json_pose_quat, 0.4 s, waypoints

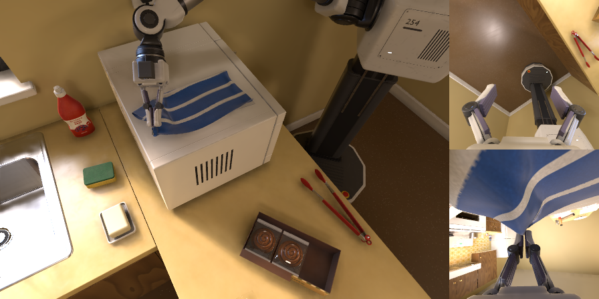R 677 -670 336, 74 27 -61, -27 96 9, 2. L 564 247 400, 0 0 -100, 0 -100 0, 96. Camera 1034 -419 844, -54 -12 -84, -27 96 4
{"right": {"position": [0.677, -0.670, 0.336], "rotation": [0.428, -0.105, 0.892, 0.099], "gripper": 0.002}, "left": {"position": [0.564, 0.247, 0.400], "rotation": [0.000, -1.000, 0.000, 0.001], "gripper": 0.096}}

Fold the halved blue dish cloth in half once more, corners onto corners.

{"right": {"position": [0.650, -0.660, 0.405], "rotation": [0.425, -0.233, 0.867, 0.118], "gripper": 0.003}}
